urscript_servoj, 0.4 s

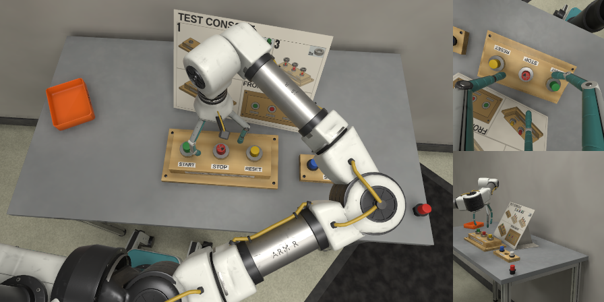R joints 110 60 -86 113 -78 102 147, 447 -223 140, 0 0 -100, 5 100 0, 116, tips 0 -64 200, 56 33 200, -56 33 200. Torso joints 256. Base. Camera 116 -313 871, 37 7 -93, 17 -98 0
servoj([1.9188, 1.0537, -1.4953, 1.9735, -1.3636, 1.7725, 2.5675])
rq_move(85)
set_thumb([0.000, -0.064, 0.200])
set_index([0.056, 0.033, 0.200])
set_middle([-0.056, 0.033, 0.200])
set_torso([0.256])
set_base([0.000, 0.000, 0.0000])

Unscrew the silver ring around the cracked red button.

servoj([1.8263, 1.1257, -1.5367, 2.0397, -1.4504, 1.6862, 2.5587])
rq_move(136)
set_thumb([0.000, -0.045, 0.200])
set_index([0.040, 0.023, 0.200])
set_middle([-0.040, 0.023, 0.200])
set_base([0.000, 0.000, -0.0002])
